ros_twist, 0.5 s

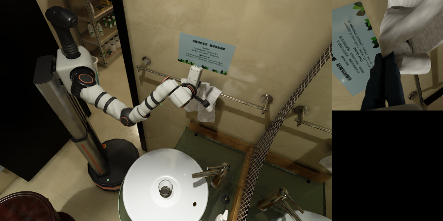R 579 -332 583, 67 62 -40, -30 -27 -92, 5. Camera 239 -904 1180, 20 60 -77, 95 -31 0

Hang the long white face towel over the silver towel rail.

twist: {linear: {x: -0.009, y: -0.010, z: -0.045}, angular: {x: 0.12, y: -0.13, z: 0.01}}
gripper: {position: 0.000}
